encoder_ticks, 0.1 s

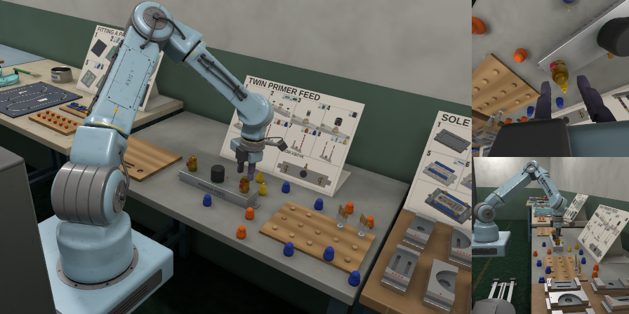R joints -27 48 -60 116 39 60 123, 496 -112 98, 0 0 -100, 40 92 0, 38. Torso joints 507. Base. Camera -342 -562 662, 76 45 -47, 54 -84 7
1738,2592,1365,3369,2497,2728,3448,38,507,0,0,2048

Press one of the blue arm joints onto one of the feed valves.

1737,2579,1364,3363,2474,2733,3432,38,507,0,0,2048
